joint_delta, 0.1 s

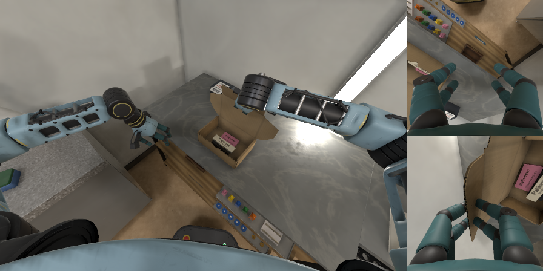R joints 84 33 -84 111 39 -89 -77, 573 -96 269, 73 -11 -67, -58 42 -70, 0, tips 18 -6 130, 19 7 130, -19 2 129, -19 -10 131. L joints 71 71 -80 120 81 -71 -42, 440 232 147, 17 -21 -96, 3 98 -21, 64, tips 19 40 131, 19 -41 131, -19 -40 131, -19 40 131. Torso joints 687. Base. Head 7 53. Camera 125 11 619, 60 7 -80, 12 -99 0

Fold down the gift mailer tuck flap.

R496497477511459498509500t500522487i500469480m500476483r500531479 L500498500497501499499501t500500499i500500500m500500500r500499499 B500500500 E501500
